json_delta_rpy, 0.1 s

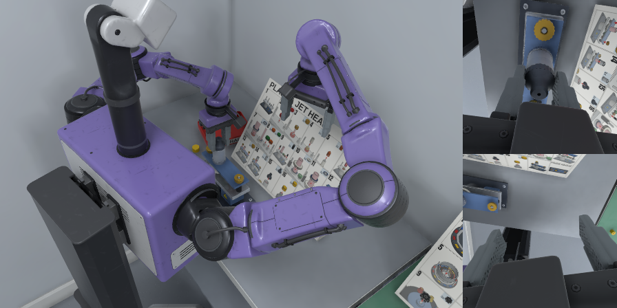R 400 -181 383, 0 0 -100, 19 -98 0, 94. L 352 68 185, 0 0 -100, 97 -23 0, 36. Base. Camera -257 -594 1014, 51 51 -70, 71 -71 0

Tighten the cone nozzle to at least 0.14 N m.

{"left": {"grip": 0.51}}
